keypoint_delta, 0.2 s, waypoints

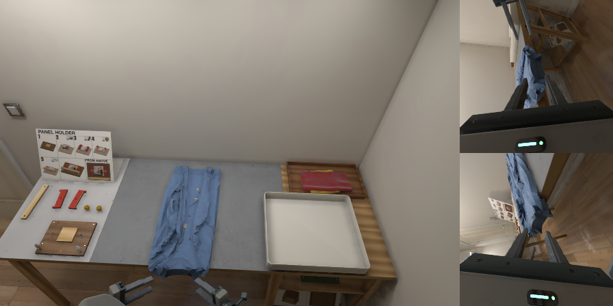R -113 1316 511, -69 35 63, 10 91 -40, 46. L -328 1323 520, 76 35 56, -13 91 -39, 46. Base. Camera 1349, 1 70 71, 100 -2 0

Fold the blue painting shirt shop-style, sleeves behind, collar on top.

R502457512497533489522528491 L500458508479527494501532491 B500500500
